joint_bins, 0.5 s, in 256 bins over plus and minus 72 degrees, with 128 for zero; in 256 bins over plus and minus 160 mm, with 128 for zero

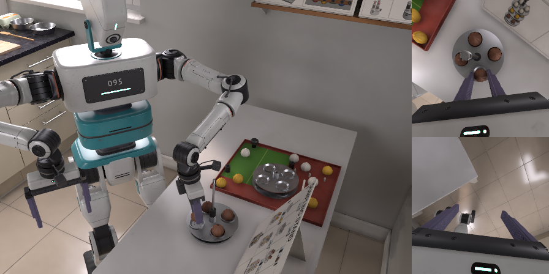R joints 112 55 -115 116 -81 79 -124, 409 -251 938, 0 0 -100, 1 -100 0, 128. L joints 92 24 -107 86 -92 80 143, 501 138 855, 2 14 -99, 99 -17 0, 39. Torso joints 364. Base. Camera 1292 -236 1758, -74 37 -56, 44 90 2

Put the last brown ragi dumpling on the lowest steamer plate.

128 128 128 128 128 128 128 255 126 127 127 127 126 127 129 74 128 128 128 128
